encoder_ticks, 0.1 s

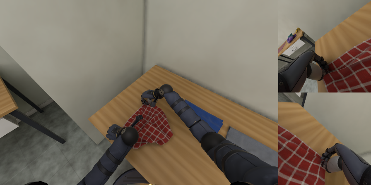R joints 32 14 -37 76 45 -61 -27, 576 -50 14, 0 1 -100, 59 81 1, 0, tips 16 42 123, 23 55 124, 6 54 124, -10 41 59, -22 40 53. L joints -4 4 -41 114 -39 -108 85, 358 118 14, 1 1 -100, -55 -83 -1, 0, tips 16 -43 122, 23 -52 124, 6 -52 123, -10 -42 59, -22 -41 53. Torso joints 763. Base. Head 0 50. Camera 127 0 670, 64 0 -77, 0 -100 0
2412,2210,1626,2913,2562,1353,1741,0,16,42,123,23,55,124,6,54,124,-10,41,59,-22,40,53,1998,2096,1583,3342,1601,814,3014,0,16,-43,122,23,-52,124,6,-52,123,-10,-42,59,-22,-41,53,763,0,0,2048,2048,2617

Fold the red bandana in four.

2412,2209,1626,2910,2562,1354,1740,0,17,50,120,23,51,123,6,51,122,-10,43,57,-21,41,51,1998,2096,1584,3340,1602,815,3014,0,17,-49,120,23,-49,123,6,-50,122,-10,-43,57,-22,-42,52,763,0,0,2048,2048,2619
